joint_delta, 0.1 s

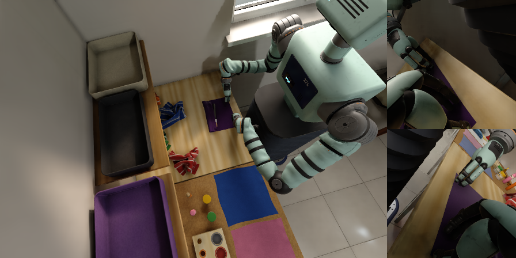R joints -12 13 6 125 92 -119 -26, 269 -224 12, 0 0 -100, 27 96 0, 26, tips 12 20 104, 18 58 105, 4 59 105. L joints 45 29 -74 111 69 -62 5, 275 -47 13, 0 -1 -100, 9 100 -1, 27, tips 13 -20 105, 18 -59 105, 4 -58 105. Torso joints 273. Base. Camera 568 332 955, -4 -40 -92, -96 25 -7

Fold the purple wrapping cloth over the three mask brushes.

R500499499500498500500498t501502500i500498500m500498500 L500499500496501502497497t500497500i500503500m500503500 B500500500
